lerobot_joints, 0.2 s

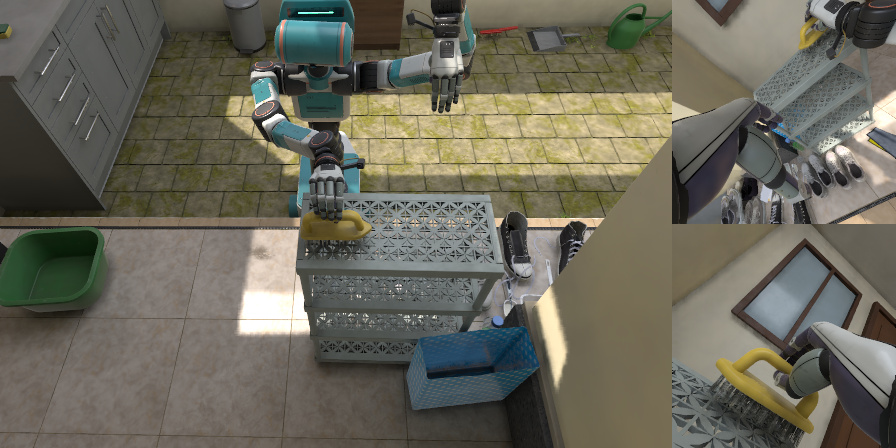R joints 118 -7 -68 35 2 -39 67, 868 83 760, 90 6 -43, 43 3 90, 14, tips 15 41 121, 21 70 123, 4 71 122, -12 70 119, -27 68 108. L joints 150 49 -72 72 88 -115 24, 502 331 799, 0 0 -100, -100 0 0, 93, tips 15 10 122, 21 -103 119, 4 -105 123, -13 -106 119, -28 -102 98. Torso joints 182. Camera 1452 116 1580, -57 -3 -82, -2 100 -3
{"right_j1.pos": 117.9, "right_j2.pos": -7.0, "right_j3.pos": -67.6, "right_j4.pos": 35.2, "right_j5.pos": 1.6, "right_j6.pos": -38.8, "right_j7.pos": 67.1, "right_grip.pos": 15, "right_thumb_x.pos": 14.9, "right_thumb_y.pos": 41.0, "right_thumb_z.pos": 120.9, "right_index_x.pos": 20.9, "right_index_y.pos": 70.1, "right_index_z.pos": 122.7, "right_middle_x.pos": 3.8, "right_middle_y.pos": 70.5, "right_middle_z.pos": 122.2, "right_ring_x.pos": -12.4, "right_ring_y.pos": 70.4, "right_ring_z.pos": 119.2, "right_little_x.pos": -27.4, "right_little_y.pos": 67.9, "right_little_z.pos": 107.8, "left_j1.pos": 149.8, "left_j2.pos": 48.7, "left_j3.pos": -72.1, "left_j4.pos": 72.2, "left_j5.pos": 88.1, "left_j6.pos": -115.3, "left_j7.pos": 24.0, "left_grip.pos": 100, "left_thumb_x.pos": 15.0, "left_thumb_y.pos": 9.7, "left_thumb_z.pos": 122.0, "left_index_x.pos": 21.3, "left_index_y.pos": -103.4, "left_index_z.pos": 119.1, "left_middle_x.pos": 4.0, "left_middle_y.pos": -104.9, "left_middle_z.pos": 122.9, "left_ring_x.pos": -12.5, "left_ring_y.pos": -105.6, "left_ring_z.pos": 119.4, "left_little_x.pos": -28.4, "left_little_y.pos": -101.5, "left_little_z.pos": 98.4, "t1.pos": 181.7}

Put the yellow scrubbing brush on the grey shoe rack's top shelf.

{"right_j1.pos": 119.1, "right_j2.pos": -8.3, "right_j3.pos": -66.4, "right_j4.pos": 32.3, "right_j5.pos": 6.7, "right_j6.pos": -39.0, "right_j7.pos": 62.2, "right_grip.pos": 0, "right_thumb_x.pos": 15.3, "right_thumb_y.pos": 53.8, "right_thumb_z.pos": 115.2, "right_index_x.pos": 21.3, "right_index_y.pos": 62.2, "right_index_z.pos": 121.8, "right_middle_x.pos": 4.1, "right_middle_y.pos": 67.9, "right_middle_z.pos": 121.5, "right_ring_x.pos": -12.3, "right_ring_y.pos": 69.0, "right_ring_z.pos": 119.0, "right_little_x.pos": -27.5, "right_little_y.pos": 67.7, "right_little_z.pos": 107.8, "left_j1.pos": 149.8, "left_j2.pos": 48.8, "left_j3.pos": -72.1, "left_j4.pos": 72.3, "left_j5.pos": 88.1, "left_j6.pos": -115.3, "left_j7.pos": 24.0, "left_grip.pos": 100, "left_thumb_x.pos": 15.0, "left_thumb_y.pos": 9.7, "left_thumb_z.pos": 122.0, "left_index_x.pos": 21.3, "left_index_y.pos": -103.4, "left_index_z.pos": 119.1, "left_middle_x.pos": 4.0, "left_middle_y.pos": -104.9, "left_middle_z.pos": 122.9, "left_ring_x.pos": -12.5, "left_ring_y.pos": -105.6, "left_ring_z.pos": 119.4, "left_little_x.pos": -28.4, "left_little_y.pos": -101.5, "left_little_z.pos": 98.4, "t1.pos": 181.8}
